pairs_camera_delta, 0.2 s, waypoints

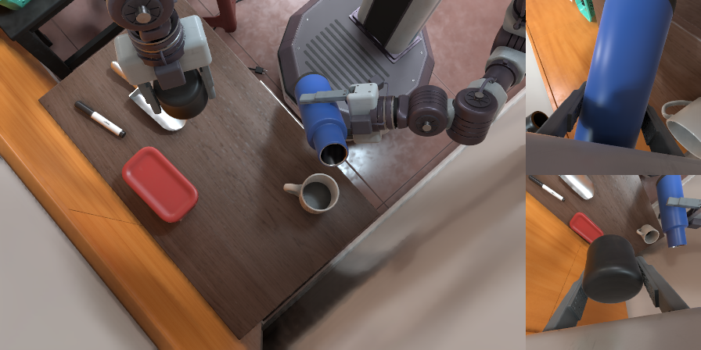R -117 -113 770, 8 40 91, 96 -28 4, 71. L 89 -115 1036, -93 1 35, 24 76 61, 72. Camera 1178, 0 -15 -99

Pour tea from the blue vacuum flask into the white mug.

R: position x=+0 y=-1 z=+0 rotation rx=+0.0 ry=-0.1 rz=+0.1 grip=-9 | L: position x=+1 y=+1 z=+33 rotation rx=+9.0 ry=-0.5 rz=+0.1 grip=-10
